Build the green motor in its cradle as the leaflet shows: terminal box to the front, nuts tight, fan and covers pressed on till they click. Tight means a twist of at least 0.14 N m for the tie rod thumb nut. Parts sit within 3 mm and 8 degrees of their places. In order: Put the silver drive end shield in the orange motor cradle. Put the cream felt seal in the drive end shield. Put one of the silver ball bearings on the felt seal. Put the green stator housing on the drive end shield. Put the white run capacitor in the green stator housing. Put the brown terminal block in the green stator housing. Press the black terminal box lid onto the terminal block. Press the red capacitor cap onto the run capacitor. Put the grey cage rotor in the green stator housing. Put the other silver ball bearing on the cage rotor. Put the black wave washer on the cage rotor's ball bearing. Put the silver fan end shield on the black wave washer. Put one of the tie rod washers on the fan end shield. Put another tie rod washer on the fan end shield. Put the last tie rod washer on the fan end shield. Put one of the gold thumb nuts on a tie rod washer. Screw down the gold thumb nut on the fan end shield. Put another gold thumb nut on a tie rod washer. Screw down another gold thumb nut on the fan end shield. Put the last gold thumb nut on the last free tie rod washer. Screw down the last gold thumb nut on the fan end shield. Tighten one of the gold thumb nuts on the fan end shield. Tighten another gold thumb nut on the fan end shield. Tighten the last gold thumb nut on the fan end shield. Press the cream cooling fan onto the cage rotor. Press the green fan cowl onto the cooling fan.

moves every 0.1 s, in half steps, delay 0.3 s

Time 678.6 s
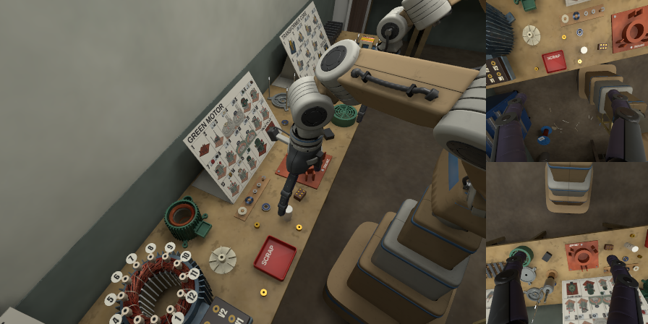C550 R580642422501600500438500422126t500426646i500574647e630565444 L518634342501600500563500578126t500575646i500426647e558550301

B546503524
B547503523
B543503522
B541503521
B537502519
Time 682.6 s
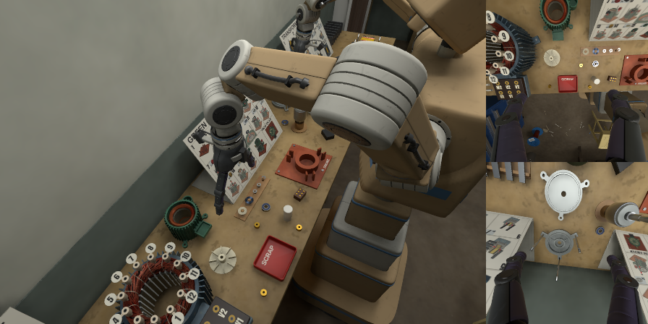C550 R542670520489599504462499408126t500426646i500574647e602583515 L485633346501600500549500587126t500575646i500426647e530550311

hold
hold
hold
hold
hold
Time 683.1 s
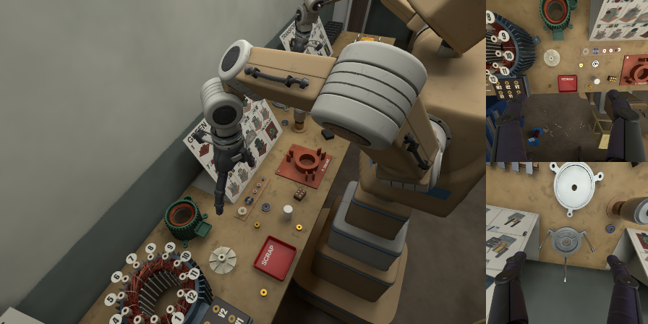C550 R542673524488599505462500407126t500426646i500574647e602585516 L485633346501600500549500587126t500575646i500426647e530550311

R504496498
hold
hold
R502496498
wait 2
R494502502t500503501i500495502
R484506508t500514504i500479505
R470512515500500498500t500504501i500493502
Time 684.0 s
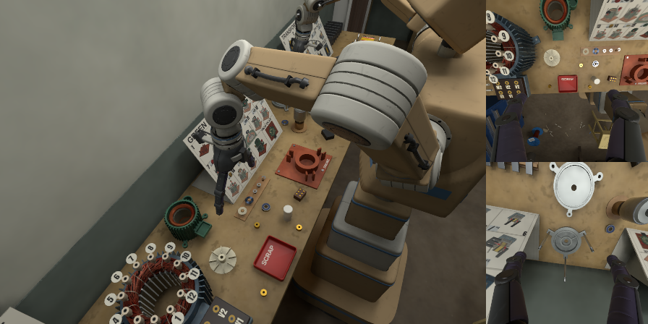C550 R542672524488599505462500407126t500426646i500574647e602584516 L485633346501600500549500587126t500575646i500426647e530550311

R460516517500500496500t500514503i500478504e441534471
R460520515t500499499i500502499e439544467
R468526511500502498500t500509501i500486501
R482538506t500491496i500515495
R492546504
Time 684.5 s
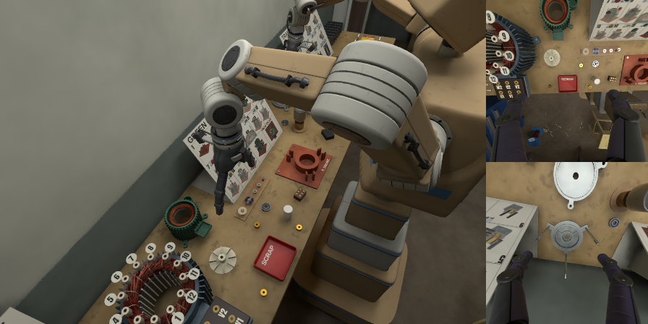C550 R533676527490599504463500407099t500439650i500555652e592590511 L485634346501600500549500587126t500575646i500426647e530550311

R500552502t500491497
R504552502
R502554502
R502554502
R504554500
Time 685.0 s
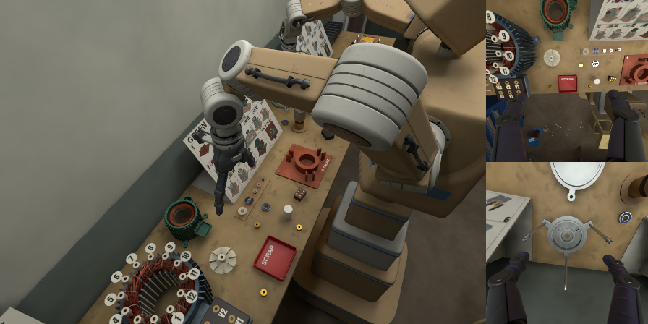C550 R531689529491599504462500408122t500430646i500569647e587600508 L485633346501600500549500587126t500575646i500426647e531551311

R504550500
R504544500
R504540500
R504530500
R504520500
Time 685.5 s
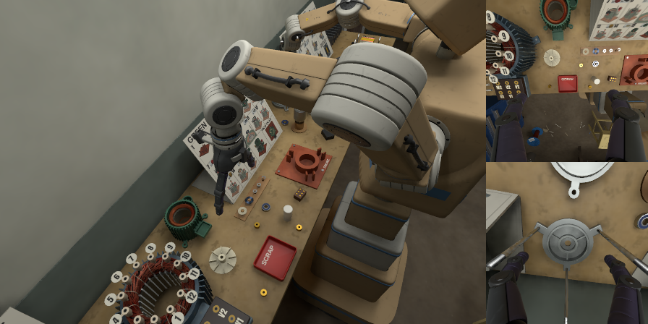C550 R530703529491599504462500408123t500430646i500569647e584610507 L485633346501600500549500587126t500575646i500426647e531551311

R504510500
hold
hold
hold
hold
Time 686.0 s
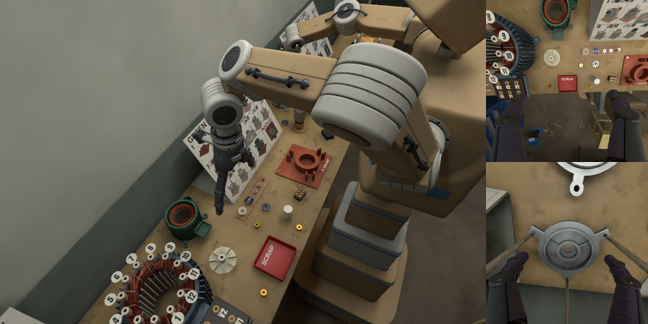C550 R530708530491599504462500408123t500430646i500569647e584614506 L485633346501600500549500587126t500575646i500426647e531551311

hold
R506496498
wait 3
R504502498
R504508498
R504514496
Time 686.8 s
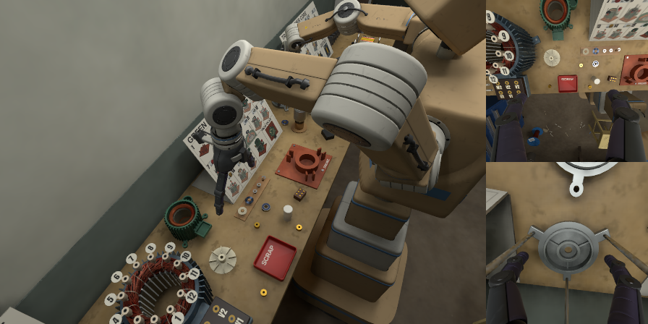C550 R531708529490599504462500408123t500430646i500569647e584613506 L485633346501600500549500587126t500575646i500426647e531551311

R504518496498498500500
R504516496
R504514494500500500500
R502510494
R502506496
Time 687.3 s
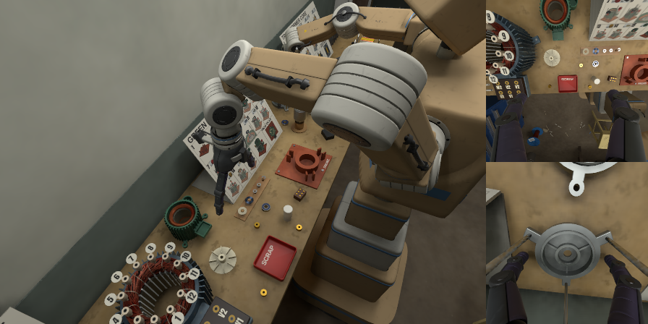C550 R531712529491600503462500407123t500430646i500569647e583617505 L485634346501600500549500587126t500575646i500426647e531551311

R504502498
hold
hold
hold
Rt500506500i500495500
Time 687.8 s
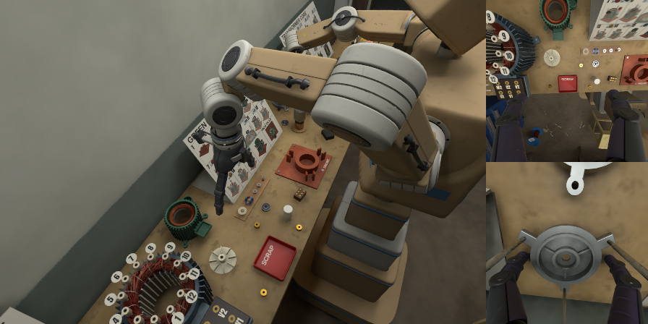C550 R530714528491599504462500407123t500430646i500569647e582618504 L485633346501600500549500587126t500575646i500426647e531551311

hold
Rt500505500i500495500
Rt500503500i500495500
R504498498t500498500i500495500
Ri500495500
Ri500494500
Ri500494500
Ri500499500
Rt500514502i500482502
R506496500t500526502i500465500
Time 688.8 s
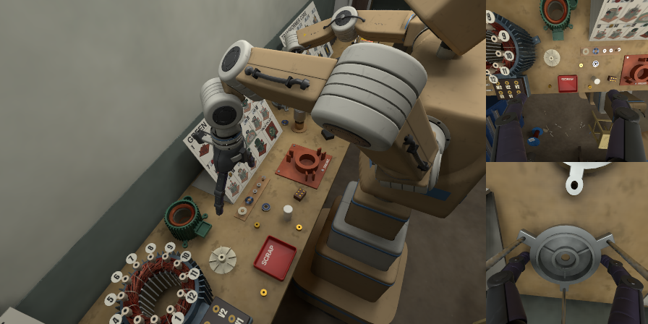C550 R530714528491599504462500407110t500433646i500560646e582618504 L485634346501600500549500587126t500575646i500426647e531551311

R504494500t500533501i500452496
R504488500
R502482500t500533500i500452494
R502476500
R504476498
R504476498
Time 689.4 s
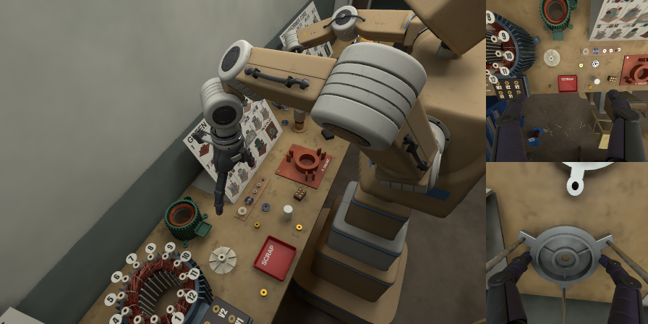C550 R530713529491599504462500407104t500437646i500558647e583617504 L485634346501600500549500587126t500575646i500426647e531551311

R506476498
R504476500
R504478500
R506484498
R504486498
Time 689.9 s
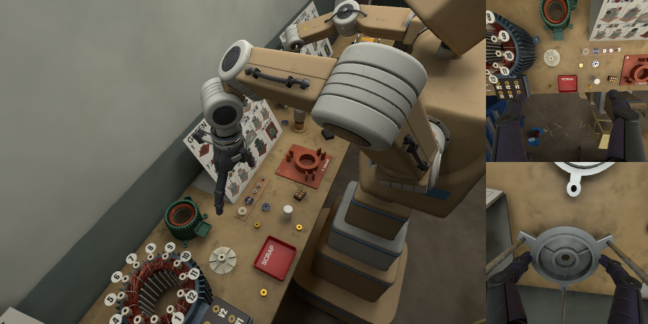C550 R530708529491599504462500407104t500437646i500558647e584613506 L485633346501600500549500587126t500575646i500426647e531551311

R504490498
hold
hold
hold
R506484498
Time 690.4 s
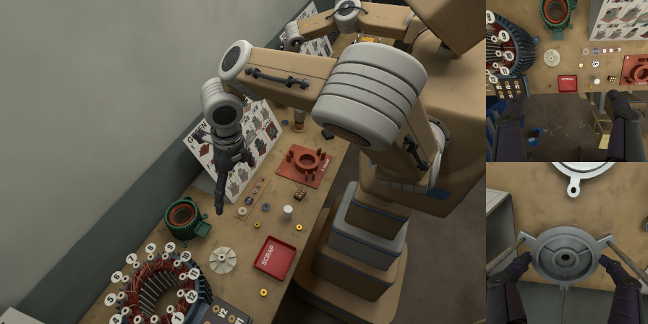C550 R530706529491599504462500407104t500437646i500558647e584612506 L485633346501600500549500587126t500575646i500426647e531551311

R508470496
R510454494
R512444492500500502500
R512440492
R514442492
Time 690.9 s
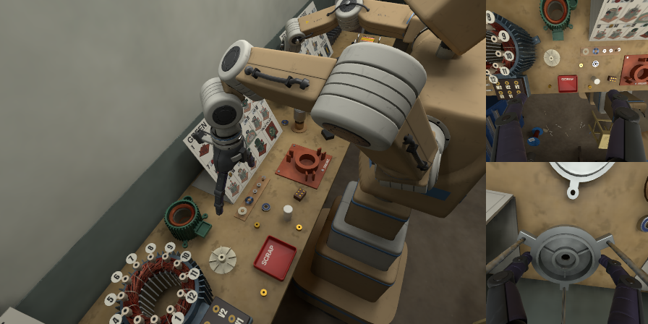C550 R531701528491599504462500407104t500437646i500558647e586608509 L485633346501600500549500587126t500575646i500426647e531551311

R514442490500500500500
R514442488500500502500
R514444486
R514446484
R514446482500502500500
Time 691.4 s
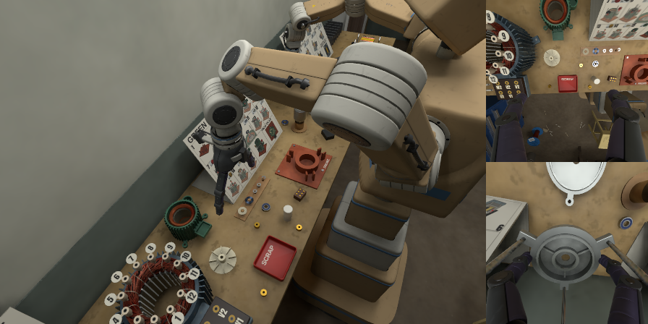C550 R533687526489599505462500407104t500437646i500558647e592598513 L485634346501600500549500587126t500575646i500426647e531551311

R514446478
R516448474
R517448470
R515454466498502500500e508466494
R513460464e504464492
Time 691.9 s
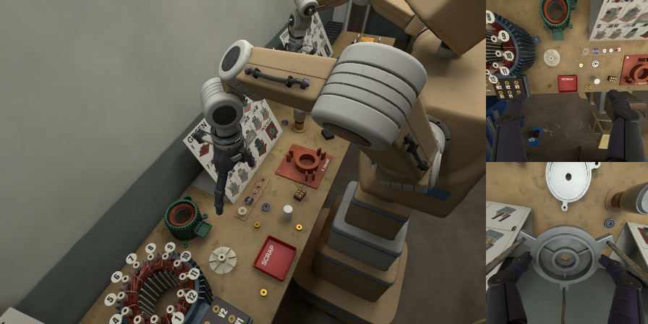C550 R536674521488599505461500408104t500437646i500558647e597590515 L485633346501600500549500587126t500575646i500426647e531551311

R513466460500502498500e502468490
R513470458500502500500e500472488
R513480454e498480488
R511484450500502500500e494486490
R509490446e490492490
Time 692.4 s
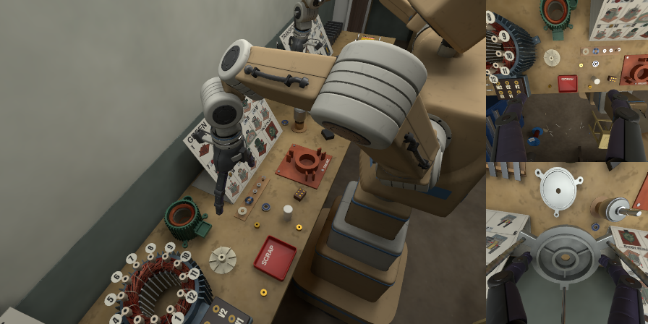C550 R539665511488599505460500409104t500437646i500558647e600582513 L485634346501600500549500587126t500575646i500426647e530550311

R509494446498502500500e488494488
R509496444498502500500e486490484
R509494442498502500500e484482478
R509496444500502500500e482486478
R509496446500502500500e482492480
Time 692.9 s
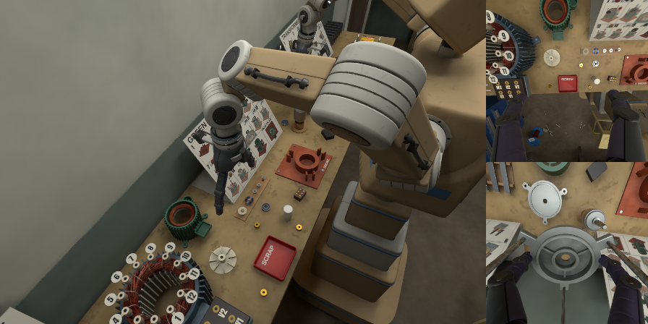C550 R541663498488599505458500409104t500437646i500558647e599578511 L485634346501600500549500587126t500575646i500426647e530550311

R507496444498502500500e480496480
R507496442498502500500
R507496442
R507496442500502500500
R509496442
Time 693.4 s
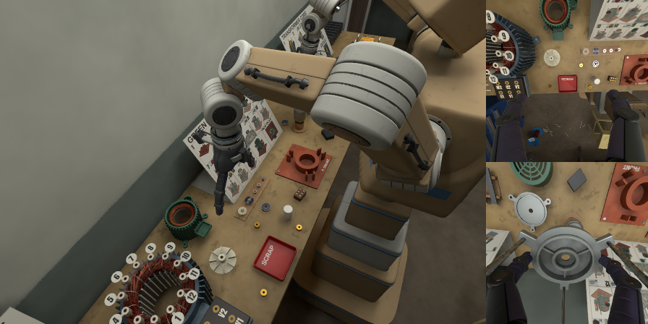C550 R542663484488599505456499410104t500437646i500558647e595576507 L485634346501600500549500587126t500575646i500426647e530550311

R509496442498502500500
R511496442498502500500
R511496444500502500500
R511496444500502500500
R511496444500502500500
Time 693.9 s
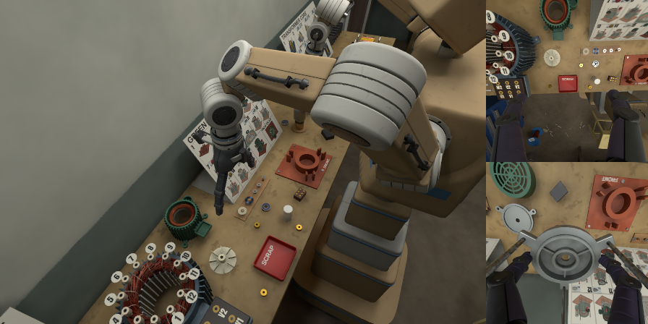C550 R544663468489599505454499411104t500437646i500558647e588575499 L485634345501600500549500587126t500575646i500426647e530550311

R511496446498502500500
R509498446498502500500
R507502446500502500500e477498460
R505506448500502500500e475500456
R503508450e477504460
